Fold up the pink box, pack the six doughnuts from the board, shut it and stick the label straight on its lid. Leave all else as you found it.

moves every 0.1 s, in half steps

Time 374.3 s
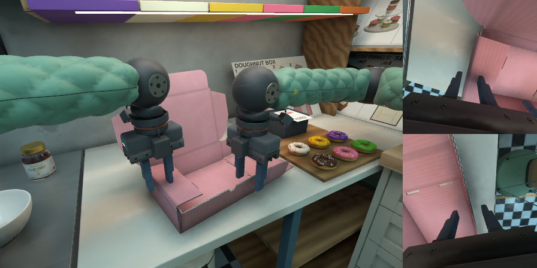C524 R524572358500600503557502418054e632536418 L473565342498600498583502556034e395504250

R506466509498484499500
R512452518498476499500
R513444526500470500500
R517456536503466499500
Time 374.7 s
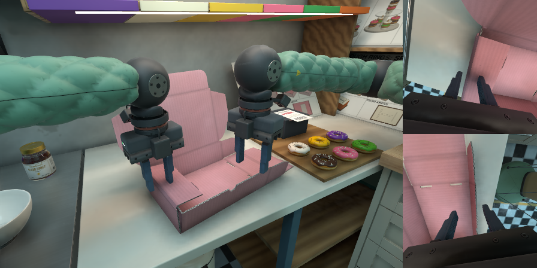C524 R525564362500600502569502428054e635531419 L473565342498600498583502555034e395504250

R518476541504466498504
R520488545505466496500
R521492546507466497500
R520494548507466497500e536492498
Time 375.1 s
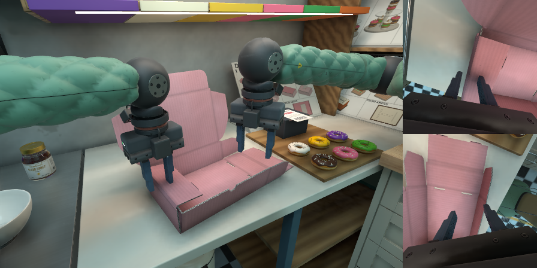C524 R529561372501600506587503450058e642529418 L473565342498600498583502555034e395504250

R519494550507466497504
R518492551507466497500
R521492551506466499500
R521492551506468499500
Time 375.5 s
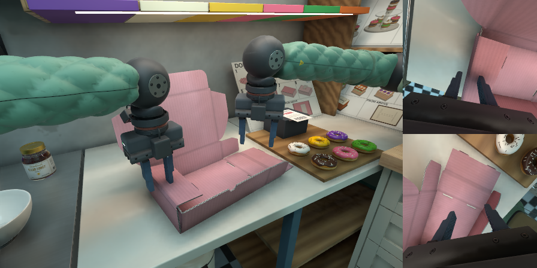C524 R532559383500599511596503474062e649527417 L473565342498600498583502555034e395504250

R521494551507466497503
R518494549507466497500
R516494550506466499500
R509494550507468505500
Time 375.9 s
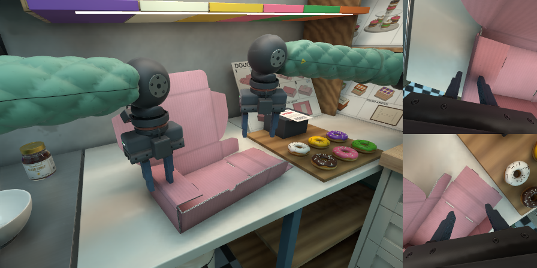C524 R536559393498599514600502499065e657527416 L473565342498600498583503555034e395504250

R503496548506468509500
R497498544506470512500
R494500544507470515500
R490502542506470516500e536510491
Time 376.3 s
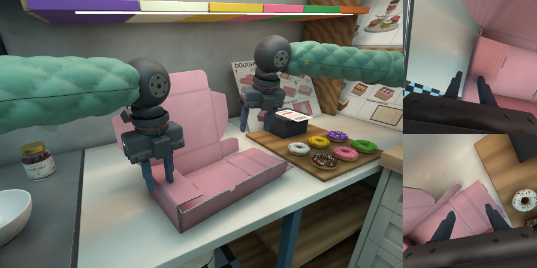C524 R535559401487598517598510518065e665528414 L473565342498600498583503555034e395504250

R490500542506468516500
R490498542507470517500
R490498542506472516500
R501498498500500500500 L501498498500500500500
